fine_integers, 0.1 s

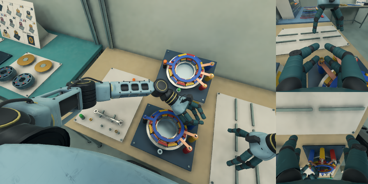R 351 -291 987, 0 26 -97, -100 1 0, 112, tips 19 -66 132, 19 66 131, -19 66 131, -19 -66 131. L 409 -139 999, -19 -92 -34, -98 20 0, 11, tips 18 13 131, 19 -14 131, -19 -14 131, -19 14 131. Base. Camera 119 25 1530, 51 21 -83, 38 -93 0
35073,-29074,98695,-20723,20942,2719,11170,1890,-6638,13152,1857,6568,13144,-1857,6571,13143,-1857,-6595,13109,40894,-13918,99887,12868,-15708,8948,1071,1846,1336,13086,1857,-1355,13097,-1857,-1404,13130,-1857,1367,13084,0,0,0

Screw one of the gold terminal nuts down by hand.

35078,-29081,98691,-20726,20945,2713,11170,1897,-6632,13156,1857,6559,13151,-1857,6561,13150,-1857,-6655,13116,41028,-13874,99836,12871,-15709,8946,1090,1847,1353,13084,1857,-1387,13108,-1857,-1433,13070,-1857,1324,13064,-12,-3,0
